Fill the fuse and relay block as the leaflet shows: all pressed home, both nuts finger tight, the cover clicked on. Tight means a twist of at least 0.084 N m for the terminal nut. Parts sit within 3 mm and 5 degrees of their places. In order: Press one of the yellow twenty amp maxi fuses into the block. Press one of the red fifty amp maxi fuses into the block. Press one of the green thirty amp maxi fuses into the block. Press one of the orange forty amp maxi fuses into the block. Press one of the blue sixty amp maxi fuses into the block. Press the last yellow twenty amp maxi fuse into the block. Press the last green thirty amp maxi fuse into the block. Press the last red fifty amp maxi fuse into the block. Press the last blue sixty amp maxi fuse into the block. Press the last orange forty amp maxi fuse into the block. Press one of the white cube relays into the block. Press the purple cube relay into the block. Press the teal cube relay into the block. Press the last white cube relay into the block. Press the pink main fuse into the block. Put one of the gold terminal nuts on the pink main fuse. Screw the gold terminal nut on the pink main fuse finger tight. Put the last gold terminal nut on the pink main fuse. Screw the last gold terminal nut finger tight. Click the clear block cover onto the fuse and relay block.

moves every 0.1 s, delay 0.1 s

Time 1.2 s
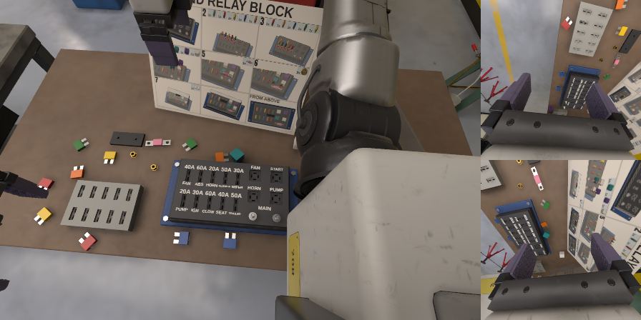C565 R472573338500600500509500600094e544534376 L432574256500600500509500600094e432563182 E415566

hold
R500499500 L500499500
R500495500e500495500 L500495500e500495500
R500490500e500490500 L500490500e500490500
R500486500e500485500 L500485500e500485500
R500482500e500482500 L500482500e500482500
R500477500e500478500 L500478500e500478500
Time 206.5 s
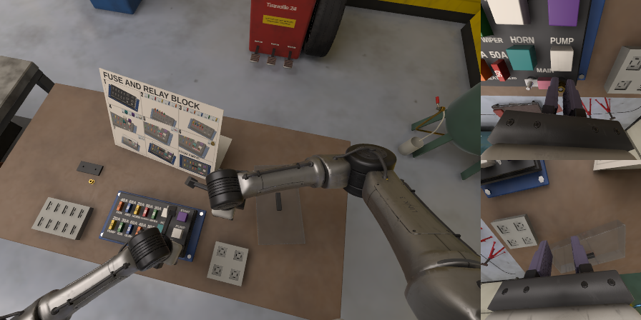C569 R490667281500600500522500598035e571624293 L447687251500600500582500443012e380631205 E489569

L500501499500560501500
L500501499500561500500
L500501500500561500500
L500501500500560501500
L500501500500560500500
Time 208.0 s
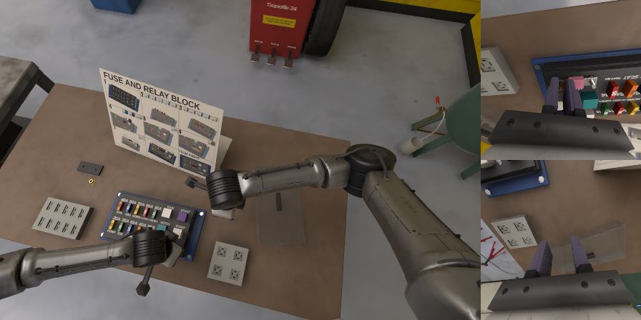C569 R490667281500600500522500598035e571624293 L446687251500600500419500558012e373610233 E489569

L501501500500536500500
L501501500500514500500
hold
hold
L501501500500499500514
L501501500500499500508
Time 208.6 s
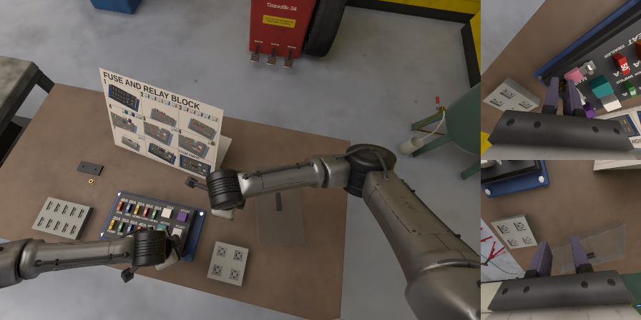C569 R490667281500600500522500598035e571624293 L446687251500600500451500587012e374606239 E489569

hold
hold
L501500500500496499500
L501500500500476500500
L500500500500454500500
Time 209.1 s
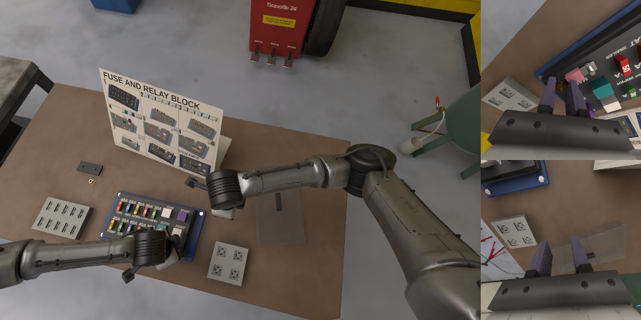C569 R490667281500600500522500598035e571624293 L446688251500600500446501584020e374606239 E489569

L500500500500442500500
L500500500500439500500
L500500500500439500500
L500501500500439500500
L499501500500439500500
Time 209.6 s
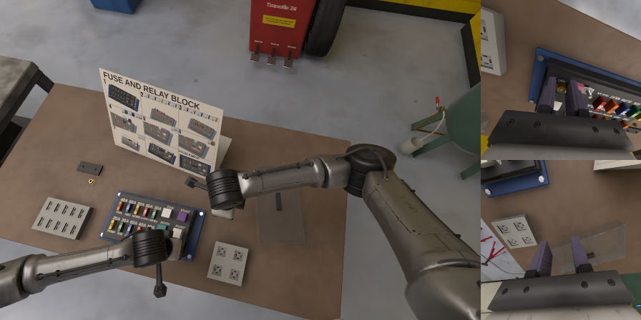C569 R490667281500600500522500598035e571624293 L447688251501600500401501485020e373615226 E489569

L499500500500440501500
L500500500500440501500
L501500500500440500500
L500501500500439500500
L500500500500439500500
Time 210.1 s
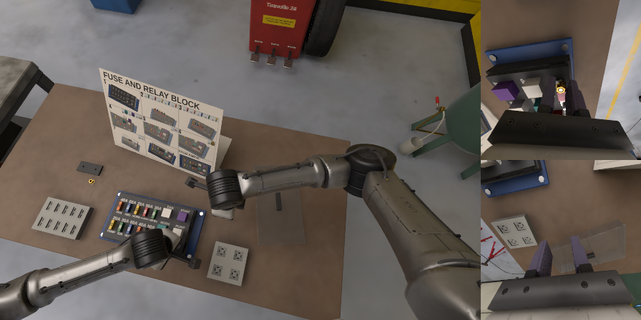C569 R490667281500600500522500598035e571624293 L446688251500600500467500406020e375622216 E489569

L500500500500440500500
L500500500500440500500
L500501500500440500500
L500501499500440501500
L500500500500440501500e510513482
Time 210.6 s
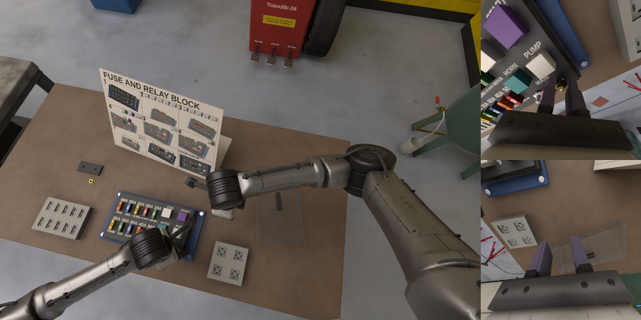C569 R490667281500600500522500598035e571624293 L446688251500600500560500420020e378628208 E489569

L500500500500439500500
L500500500500439500500
L500500500500440500500
L500500500500440500500
L500500500500440500500
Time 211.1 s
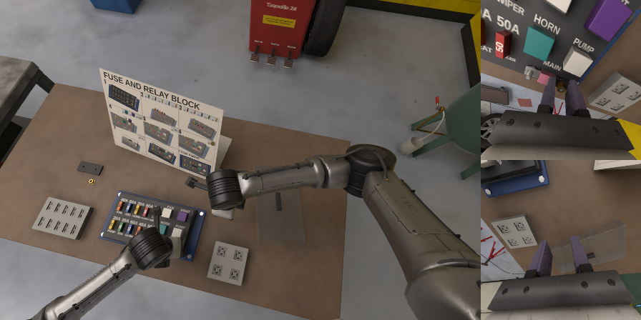C569 R490667281500600500522500598035e571624293 L446688251500600499599500517020e385636198 E489569

L500500500500440500500
L500500500500443501480e524517479
L500501500500464501500
L500500500501486501500
hold
